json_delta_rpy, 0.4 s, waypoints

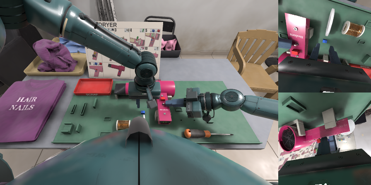R 375 -125 93, 24 86 -45, -96 27 0, 0. L 373 -19 86, 0 0 -100, 0 100 0, 32. Base. Head 0 52. Camera 104 0 508, 62 0 -78, 0 -100 0

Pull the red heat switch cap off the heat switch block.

{"right": {"position": {"x": -1.0, "y": -0.7, "z": -3.9}, "rotation": {"roll": -0.4, "pitch": 0.4, "yaw": 0.0}}, "left": {"position": {"x": 21.5, "y": -60.6, "z": 36.0}, "rotation": {"roll": 0.1, "pitch": -0.1, "yaw": 0.2}}, "base": {"forward": -0.7, "left": -0.2, "turn_left": 0.0}}
